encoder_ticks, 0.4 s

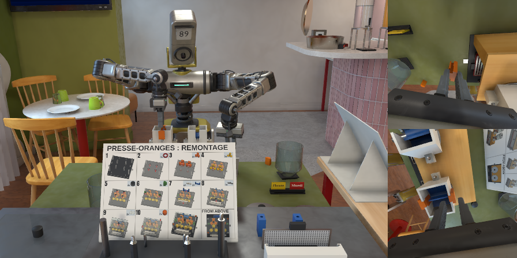R joints 115 28 -102 104 111 -85 -17, 401 -78 289, 0 -1 -100, 100 -1 0, 26. L joints 102 39 -112 87 107 -91 27, 447 232 186, -26 9 -96, -29 -96 -1, 14. Torso joints 351. Base. Camera 1909 116 762, -95 -3 -31, -3 100 -2
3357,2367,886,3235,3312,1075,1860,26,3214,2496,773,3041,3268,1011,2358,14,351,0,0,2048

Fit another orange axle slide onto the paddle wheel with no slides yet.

3357,2367,886,3235,3312,1075,1860,26,3252,2468,795,3038,3371,1024,2692,8,351,0,0,2048
